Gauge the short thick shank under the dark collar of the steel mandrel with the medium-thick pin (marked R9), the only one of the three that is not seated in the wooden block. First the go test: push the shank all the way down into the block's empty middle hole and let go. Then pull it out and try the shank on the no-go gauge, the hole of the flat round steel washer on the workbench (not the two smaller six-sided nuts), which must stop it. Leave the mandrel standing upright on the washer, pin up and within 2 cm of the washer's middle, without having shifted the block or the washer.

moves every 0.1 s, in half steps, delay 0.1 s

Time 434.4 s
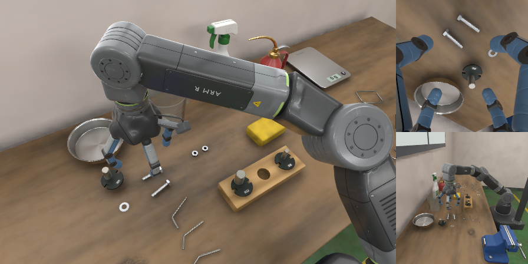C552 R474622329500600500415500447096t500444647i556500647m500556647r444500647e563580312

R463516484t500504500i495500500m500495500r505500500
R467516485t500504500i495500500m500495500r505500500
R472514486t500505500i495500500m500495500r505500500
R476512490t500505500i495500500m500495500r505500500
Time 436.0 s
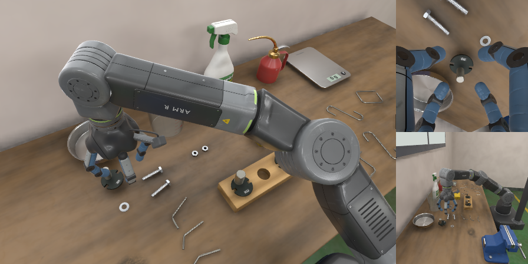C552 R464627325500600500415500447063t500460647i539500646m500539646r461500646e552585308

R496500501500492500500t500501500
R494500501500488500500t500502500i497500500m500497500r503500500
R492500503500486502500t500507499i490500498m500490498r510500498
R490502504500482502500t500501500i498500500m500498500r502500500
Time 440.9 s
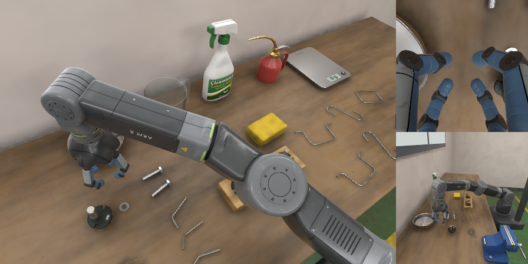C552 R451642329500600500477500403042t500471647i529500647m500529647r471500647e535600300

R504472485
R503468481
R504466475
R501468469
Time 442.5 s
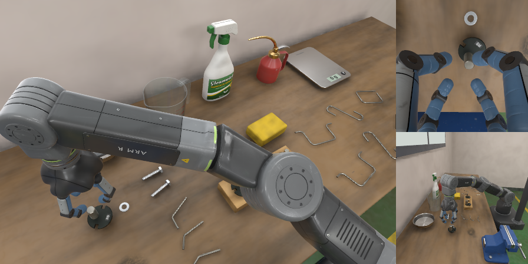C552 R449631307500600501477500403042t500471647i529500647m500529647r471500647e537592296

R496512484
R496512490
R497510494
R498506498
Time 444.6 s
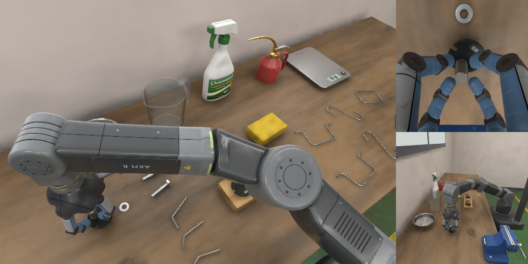C552 R448643303500600500477500403034t500475647i524500646m500525646r475500646e539594301

R500512502
hold
hold
hold
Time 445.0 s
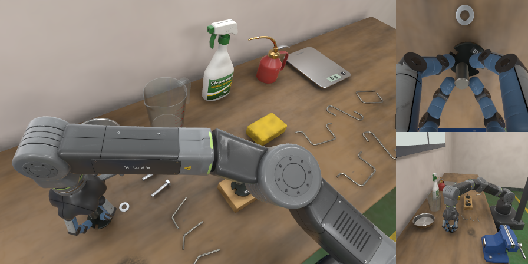C552 R448645304500600500477500403033t500476647i524500647m500524647r476500647e539595302

Rt500503500i496500500m500496500r504500500
Rt500505500i494500500m500494500r506500500
Rt500505500r506500500
Rt500505500i494500500m500494500r506500500
Rt500505500i494500499m500494499r506500499
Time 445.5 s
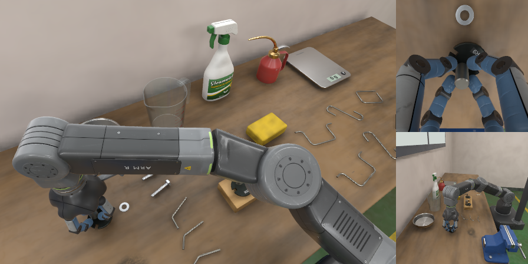C552 R448645304500600500477500403023t500481647i519500647m500519647r481500647e539595302

Rt500505500i494500499m500494499r507500499
Rt500505500i494500500m500494500r506500500
Rt500504498i493500497m500493497r507500497
Rt500514492i479500488m500479488r521500488
Rt500522485i468500476m500468476r532500476
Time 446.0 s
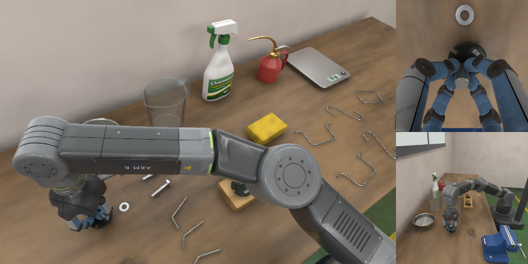C552 R448645304500600500477500403015t500485647i515500648m500515648r485500648e539595302

Rt500525483i465500472m500465473r535500472
Ri465500473
Ri466500474r534500474
Rt500523484
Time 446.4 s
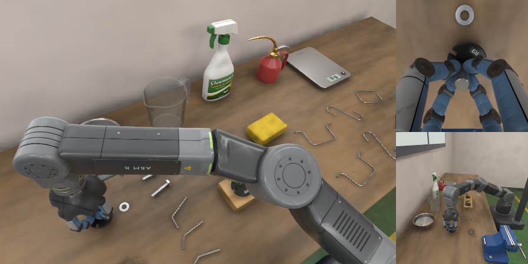C552 R448646304500600500477500403011t500486646i514500646m500513646r487500646e539595302

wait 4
R500496500
hold
hold
hold
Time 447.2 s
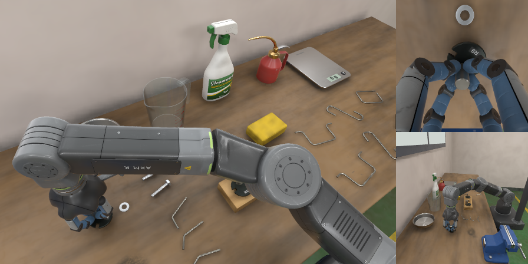C552 R448645304500600500477500403011t500486646i514500646m500513646r487500646e539595302

R500496498
R500492498
R500486498
R502482500
R502476500
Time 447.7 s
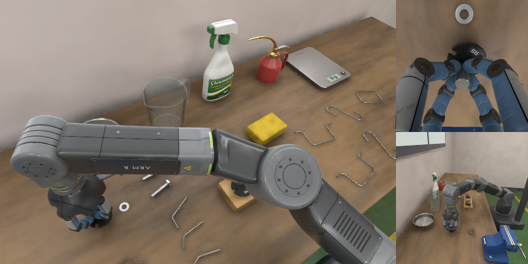C552 R448644303500600500477500403011t500486646i514500646m500513646r487500646e539595302

R502468502
R502460502
R506454501
R510448502t500523485i466501473m499466474r534499474
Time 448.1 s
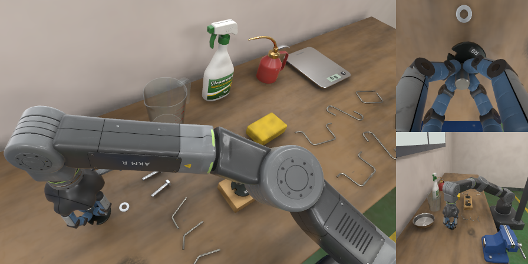C552 R449639304500600500477500403011t500486646i514500646m500513646r487500646e539593300

R517446503
R525446506
R534448509
R548454511500500498500e541472528
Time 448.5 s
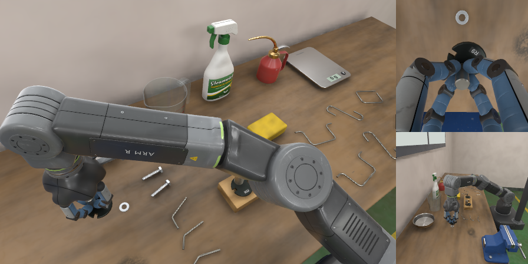C552 R452630304499600500477500403011t500486646i514500646m500513646r487500646e540590299

R559460515
R569466516
R574470519
R578474518
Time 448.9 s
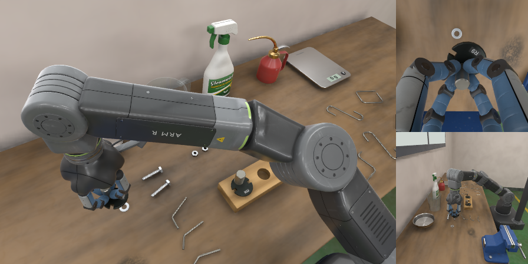C552 R463623307500600500477500403011t500487646i514500646m500513646r487500646e552583307

R582478520
R586482521
R589488523
R591490522e593478528
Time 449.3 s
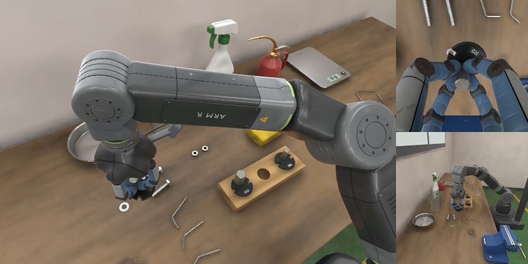C552 R476620310500600501477500403011t500487646i514500646m500513646r487500646e563578311

R592492522
R594494522
R595496524
R593496526
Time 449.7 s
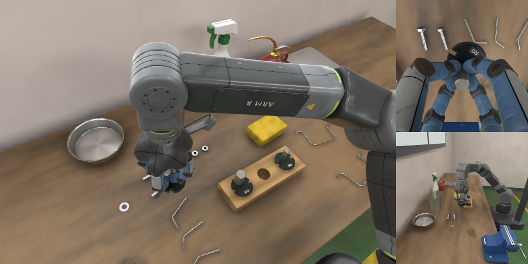C552 R492619314500600500477500403011t500487646i514500646m500513646r487500646e580574316

R591496526e590494508
R587498527e584500509
R585500525
R585502525
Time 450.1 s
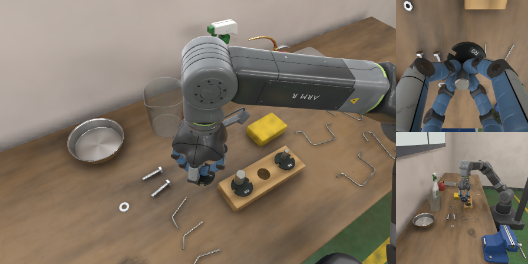C552 R509619319500600500477500403011t500487646i514500646m500513646r487500646e600572317

R585502525
R581502526
R575504525
R570504523e565518500
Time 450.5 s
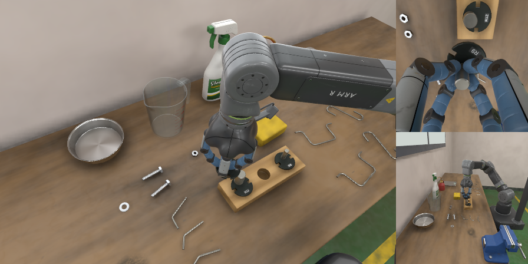C552 R523619324500600500477500403011t500487646i514500646m500513646r487500646e613574317

R566504522
R562504523
R556506522t500522485i466502473r534498474
R552506520
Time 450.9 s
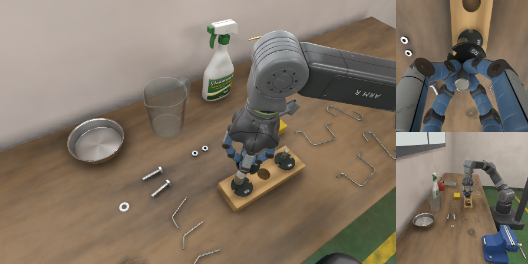C552 R534621328500600500477500403011t500486646i514500646m500513646r487500646e623577316

R547506517
R541504514
R534504513
R528504512
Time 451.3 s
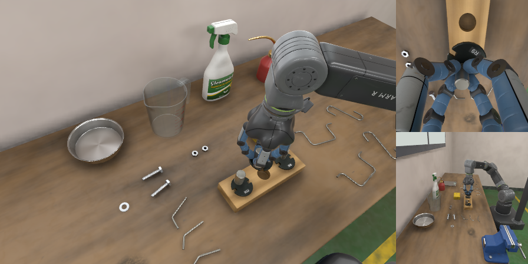C552 R541622330500600500477500403011t500486646i514500646m500513646r487500646e629578315

R522504511
R515502508
R509500505
hold
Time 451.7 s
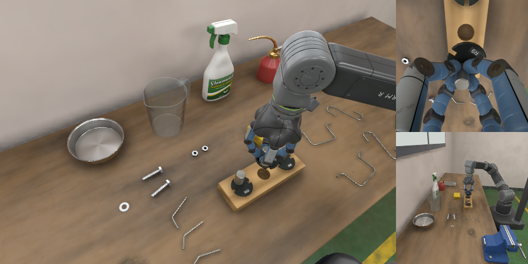C552 R545623332500600500477500403011t500486646i514500646m500513646r487500646e632580314

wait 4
R500500500
hold
hold
R502500502
R502502502
R505506503
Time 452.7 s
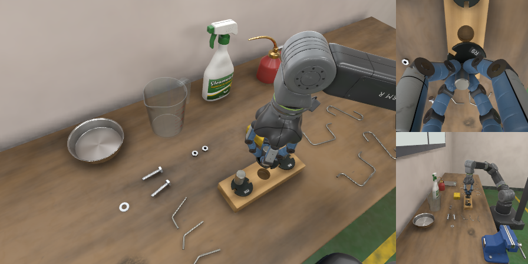C552 R545623332500600500477500403011t500486646i514500646m500513646r487500646e633580314

R507508505
R509512507
R509514507e511514504
R509520505
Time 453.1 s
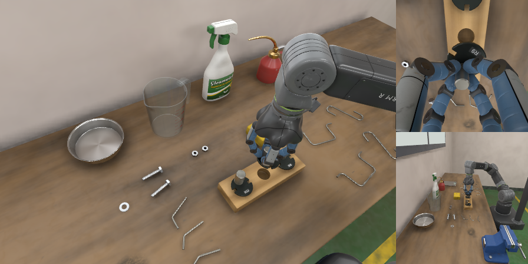C552 R546624333500600500477500403011t500486646i514500646m500513646r487500646e634581314

R509522503
R507526503
R505528503
R503528504t501522486m498466473r534499474
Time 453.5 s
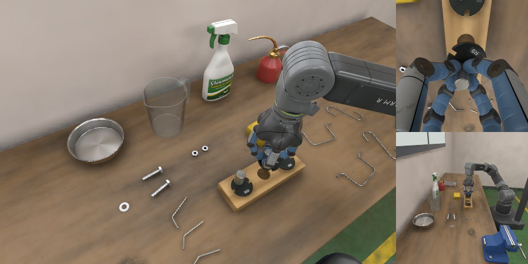C552 R548629333500600500477500403011t500486646i514500646m500513646r487500646e636583315

R502526500
R502524500
R502522500
R502518500
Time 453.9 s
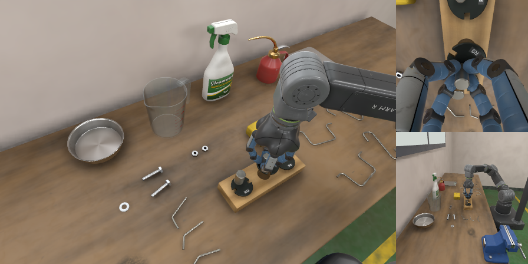C552 R548634334500600500477500403011t500486646i513500646m500513646r487500646e637585315

R500514498
R500510498
R500506500
hold
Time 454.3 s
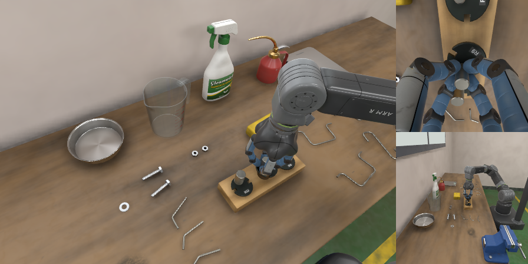C552 R548636333500600500477500403011t500486646i513500646m500513646r487500646e637585316

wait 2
R498500500
hold
R498504500
R500504500
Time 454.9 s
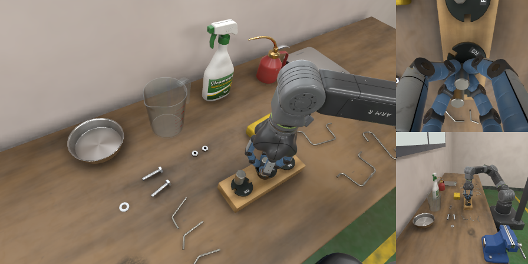C552 R548637334500600500477500403011t500486646i513500646m500513646r487500646e637585316

R500508498
R500508498
R500508500
R500508500
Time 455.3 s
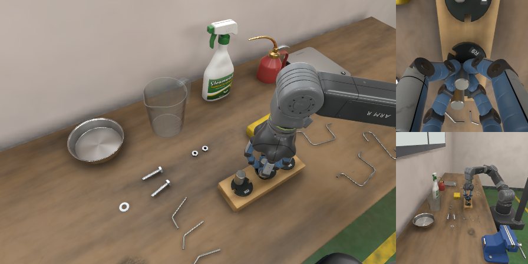C552 R548638333500600500477500403011t500486646i513500646m500513646r487500646e637585316

hold
R500502500
hold
hold
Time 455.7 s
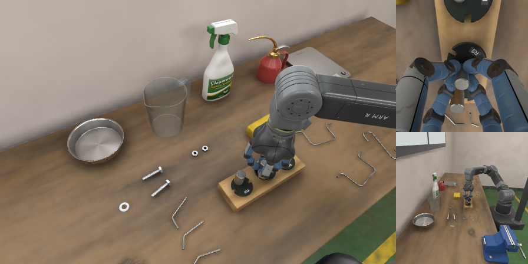C552 R548640334500600500477500403011t500486646i513500646m500513646r487500646e637586316

R500500500
hold
R500502500
R500504500
R500506500
R500508500
